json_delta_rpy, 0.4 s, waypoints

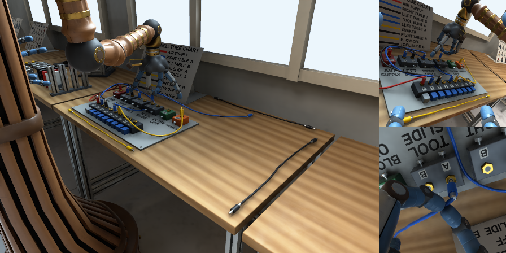R 494 -44 95, 0 0 -100, 90 44 0, 0, tips 0 -10 164, 131 0 170, 0 10 164, -121 0 174. L 123 297 244, 84 -55 2, -19 -26 95, 195, tips 0 110 179, 110 0 179, 0 -109 179, -109 0 179. Camera -220 -1006 505, 63 64 -44, 72 -70 0

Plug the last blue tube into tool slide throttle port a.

{"right": {"position": {"x": 1.1, "y": -1.7, "z": -3.6}, "thumb": {"thumb_x": 0.0, "thumb_y": 5.6, "thumb_z": -4.2}, "index": {"index_x": 1.7, "index_y": 0.0, "index_z": -0.9}, "middle": {"middle_x": -0.2, "middle_y": -8.2, "middle_z": -6.1}, "ring": {"ring_x": 0.1, "ring_y": 0.0, "ring_z": -0.3}}, "left": {"position": {"x": 0.0, "y": 0.1, "z": -0.1}, "thumb": {"thumb_x": 0.0, "thumb_y": 0.5, "thumb_z": 0.1}, "index": {"index_x": 0.1, "index_y": 0.0, "index_z": -0.1}, "middle": {"middle_x": 0.0, "middle_y": -0.4, "middle_z": -0.2}, "ring": {"ring_x": -0.7, "ring_y": 0.0, "ring_z": 0.2}}}
